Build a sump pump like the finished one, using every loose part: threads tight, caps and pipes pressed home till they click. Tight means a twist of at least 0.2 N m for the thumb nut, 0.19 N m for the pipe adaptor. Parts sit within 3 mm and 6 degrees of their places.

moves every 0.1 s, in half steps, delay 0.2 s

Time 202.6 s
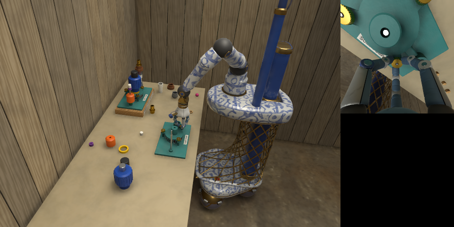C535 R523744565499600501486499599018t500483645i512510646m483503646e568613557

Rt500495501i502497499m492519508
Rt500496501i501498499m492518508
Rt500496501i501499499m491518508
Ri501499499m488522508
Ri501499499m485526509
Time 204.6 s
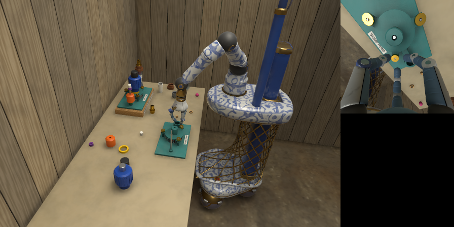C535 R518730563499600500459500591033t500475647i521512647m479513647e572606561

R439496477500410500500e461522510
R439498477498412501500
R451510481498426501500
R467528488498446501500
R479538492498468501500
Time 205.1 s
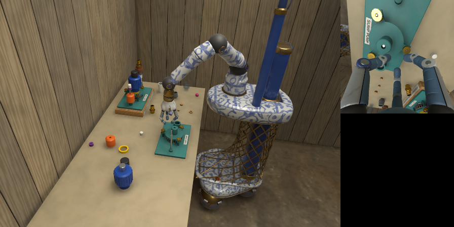C535 R500728556500600500404500528033t500475647i521512647m479512647e561611565

R491538496498488501500
R499530498
R500518500
R501508502500500500500
hold
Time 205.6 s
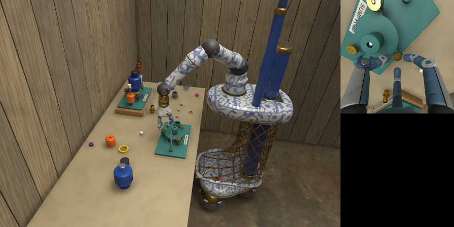C535 R495737554500600499400500501033t500475647i521512647m479512647e553618565

hold
hold
R500512500
R498524501
R497522499501500502500
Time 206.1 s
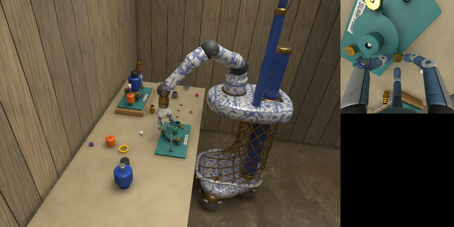C535 R495738554500600499400500501033t500475647i521512647m479512647e553619565

R500516500
R500510500
R500506500
R500504500
hold
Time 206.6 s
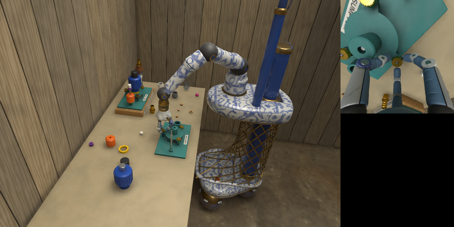C535 R495743554500600500400500501033t500475647i521512647m479512647e551622565

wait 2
Rt500503500i497499500m502499500
Rt500506500i495498500m504497500
Ri495497500
Rt500505500i495497500m504497500
Rt500501500m505498500
Rt500507497i492495496m508496496
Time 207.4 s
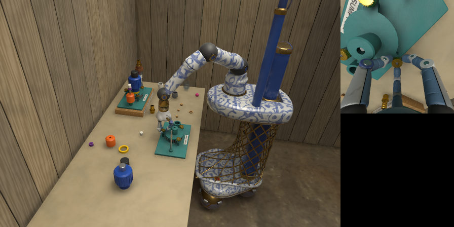C535 R495743554500600500400500501025t500480647i517510647m481510647e551622564

R500500500500504500500t500514493i484491490m516491491
R500500500500520500500t500515493i483490490m516490490
R500498500500534500500t500513494i486492492m514491492
R500498500500542500500
R498498501500544500500i485494492m512490492
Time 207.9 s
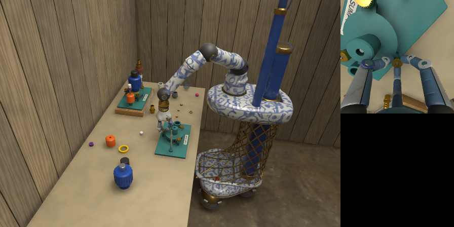C535 R495743554500600500400500507019t500482646i515508646m485510646e551623564

R498498501500544500500m511488492
R499498503501542502500i484497492m511487492e511506484
R501498502501542502500
R500498500500544500500i482498492m511485492
R500498500500544500500
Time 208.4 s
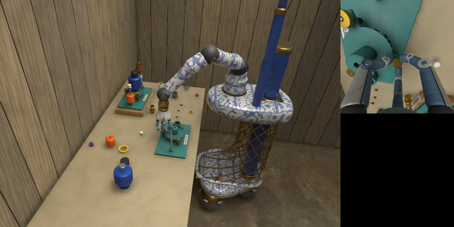C535 R495743554500600500411499546019t500482646i516505646m486512646e553624561

R501498502501544502500
R501498502500544500500i482499492m510483492
R501498502498540501500
R501498502500524500500i481500492
R501498502500508500500
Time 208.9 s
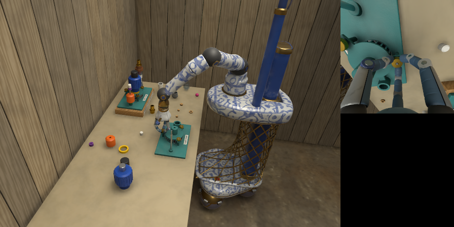C535 R495743555500600501438499578019t500483646i516505646m485511646e555626558

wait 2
Rt500506497i491499496m506493496
Rt500501500i500499500m501500500
Rt500499500i501500500m499501500
R500498500t500499500i501501500m498501500
Rt500498500i501502500m498500500
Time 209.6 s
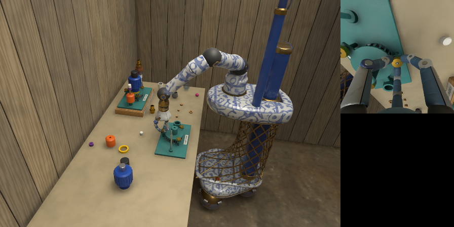C535 R495743555499600500446499584021t500481647i517507646m484510646e556626557

Rt500498500m497501500
Rt500495500i503503500m496502500
Ri503503500m497502500
hold
hold
hold
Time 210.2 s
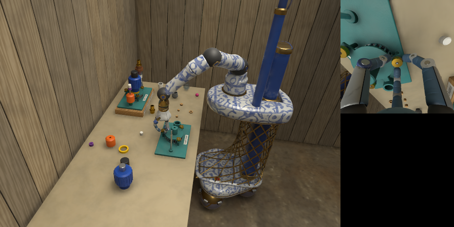C535 R495743555499600500446499584032t500476647i520511647m479512646e556626557

hold
R500502500
R500504500
hold
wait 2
Rt500506500i495498500m504498500
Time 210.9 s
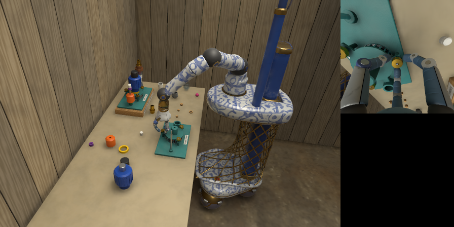C535 R495744555499600500446499584033t500475647i521512647m479512646e555626557

hold
Rt500506500m504498500
Rt500506500i495497500m504498500
Rt500501499m504498500
Rt500503499i498499499m501499500
Rt500512494i486492492m513492493
